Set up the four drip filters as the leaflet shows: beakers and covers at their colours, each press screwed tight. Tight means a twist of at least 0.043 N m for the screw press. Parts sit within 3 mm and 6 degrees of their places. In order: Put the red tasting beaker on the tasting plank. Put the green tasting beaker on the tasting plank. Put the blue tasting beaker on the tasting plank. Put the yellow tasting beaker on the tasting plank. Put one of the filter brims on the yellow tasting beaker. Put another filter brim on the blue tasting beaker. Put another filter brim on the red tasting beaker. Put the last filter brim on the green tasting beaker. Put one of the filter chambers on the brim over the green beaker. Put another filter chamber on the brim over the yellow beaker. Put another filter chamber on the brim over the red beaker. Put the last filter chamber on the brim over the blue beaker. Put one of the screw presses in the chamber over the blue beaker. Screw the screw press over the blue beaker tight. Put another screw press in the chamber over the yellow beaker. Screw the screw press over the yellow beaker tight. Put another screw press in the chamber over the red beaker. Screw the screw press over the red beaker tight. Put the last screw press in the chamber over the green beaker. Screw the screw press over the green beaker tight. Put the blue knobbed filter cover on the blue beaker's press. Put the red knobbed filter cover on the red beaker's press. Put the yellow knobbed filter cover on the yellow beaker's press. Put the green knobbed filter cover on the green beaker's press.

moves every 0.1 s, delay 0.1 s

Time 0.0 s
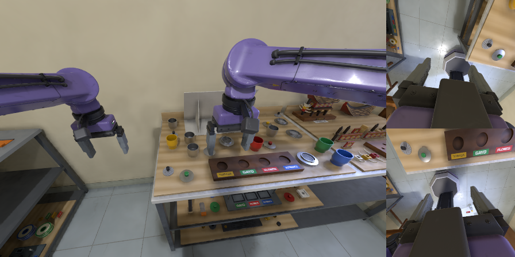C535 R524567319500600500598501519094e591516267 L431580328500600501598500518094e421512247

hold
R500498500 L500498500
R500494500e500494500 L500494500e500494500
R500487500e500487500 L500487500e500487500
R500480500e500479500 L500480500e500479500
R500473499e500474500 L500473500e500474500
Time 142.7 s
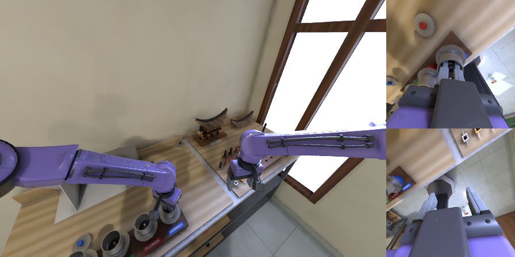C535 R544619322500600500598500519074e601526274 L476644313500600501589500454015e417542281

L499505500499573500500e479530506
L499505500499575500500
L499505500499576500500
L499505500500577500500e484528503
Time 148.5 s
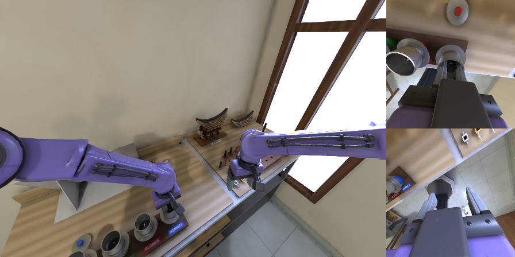C535 R544619322500600500598500519074e601526274 L477645313499600501581500559022e430531277

L500500500500423500500
L500499500500423499500e536487487
L500499500500423499500
L500499500500426500485
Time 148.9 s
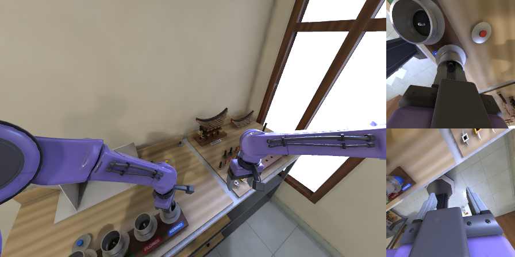C535 R544618322500600500598500519074e601526273 L477644314499600500509500600022e442526272

L500500500500444500500
hold
hold
L499500500500498500500
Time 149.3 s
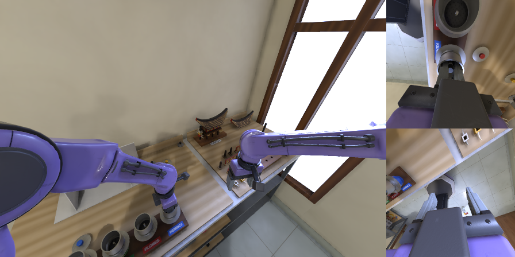C535 R544619322500600500598500519074e601526274 L477644315499600500452500588014e451524269

L499502500500510500500e493502504
L499505500500523500500
L500505500500543500500
L500505500500560500500e471509513
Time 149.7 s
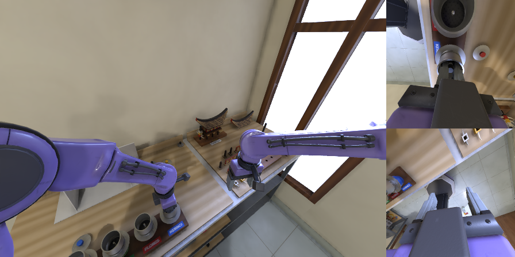C535 R544618322500600500598500519074e601526274 L477645315499600500463500593014e450524270

L499504500500573500500e465511515
L499504500500578500500e461514516
L499504500500580500500e460517516
L500505500500581500500e461520515
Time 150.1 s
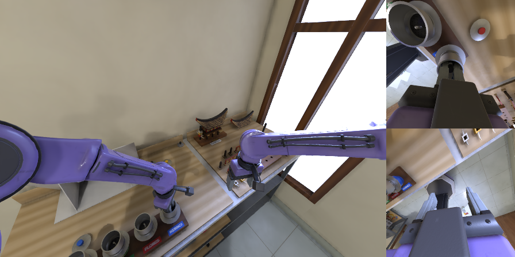C535 R544619322500600500598500519074e602526274 L477645314499600501537499593014e440527273

L500504500500581500500e461523515
L500504500500581500500e462525514
L500504500500581500500e463528513
L500505499500581500500e465529512
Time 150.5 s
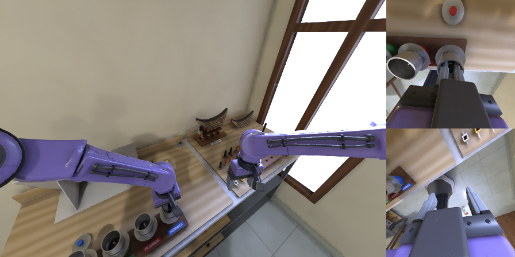C535 R544618322500600500598500519074e602526274 L477645313500600502595500530014e428533278

L500505499500581500500e468531511
L500504499500580500500e470530509
L500504500500580500500e472532508
L500504500500581500500e475532507
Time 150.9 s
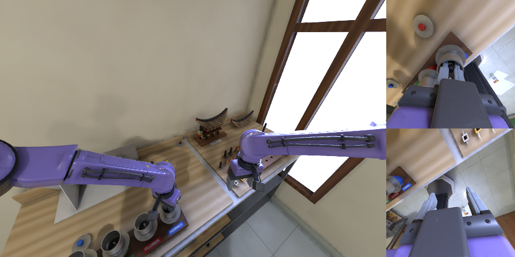C535 R544618322500600500598500519074e602526274 L475645313501600502584500446014e418541281

L500504500500581500500e476532506
L500504500500581500500e481531506
L500504500500581500500e482532505
L499504500500581500500e483530503
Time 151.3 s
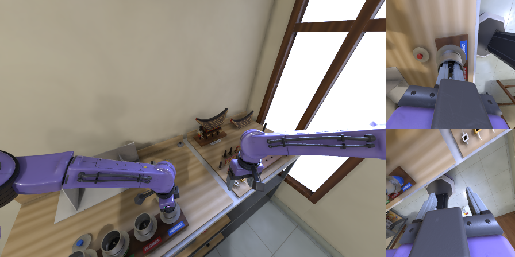C535 R544618322500600500598500519074e602526274 L475645314501600500512500401014e410550282

L499504500500581500500e484529502
L499504500500580500500e487528502
L499504500500580500500e489528502
L499504500500580500500e489527501
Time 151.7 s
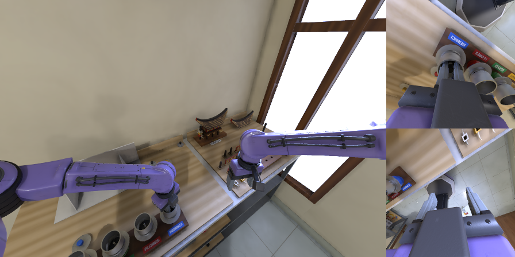C535 R544618322500600500598500519074e601526274 L475645315501600499431500427014e405559283

L499504500500581500500e489527500
L500504500500581500500e491526500
L500504500500581500500e493526500
L500504500500581500500e495524500
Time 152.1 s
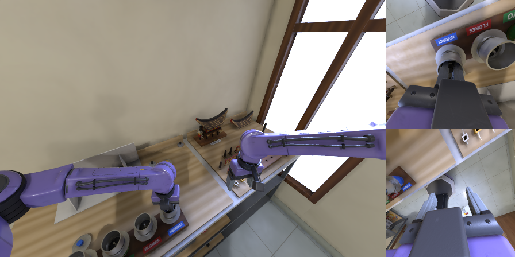C535 R544619322500600500598500519074e602526274 L476645316500600499400500507014e402567283

L500504500500581500500e494525499
L500504500500581500500e495524499
L500502500500581500500e494524498
L500501500500578500500
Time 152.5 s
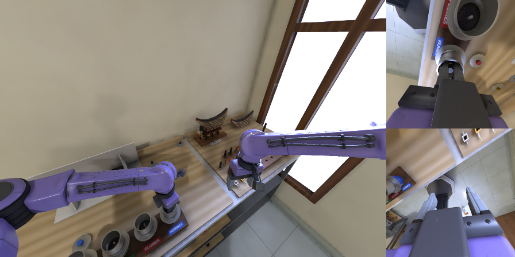C535 R544618322500600500598500519074e602526274 L477645315499600500442500581014e400573283

L500501500500558500500
L500501500500535500500
hold
hold
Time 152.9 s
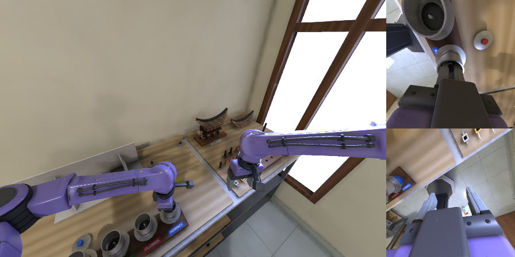C535 R544618322500600500598500519074e602526274 L478645314499600500498500600014e399578283

hold
hold
L500501500500500500514
L500501500500500500507
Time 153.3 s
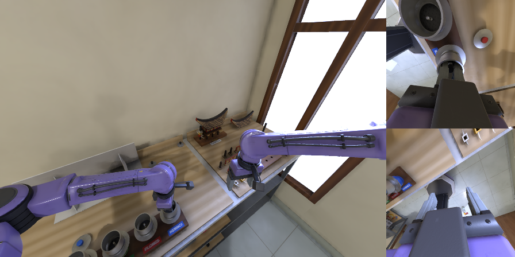C535 R544618322500600500598500519074e602526274 L478645314499600500501500600014e399579283

hold
hold
L500500500500489500500e500500500
L500499500500466500500
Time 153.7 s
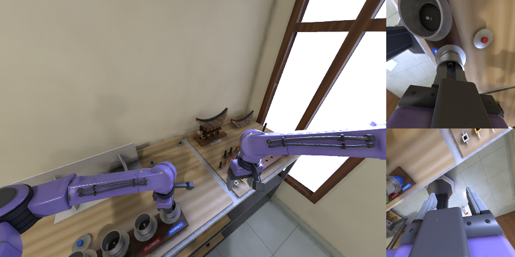C535 R544618322500600500598500519074e602526274 L478645314499600500501500600021e399579282

L500499500500444500500e502487501
L500498500500429500500
L500499499500423500500e504479501
L499499500500421500500
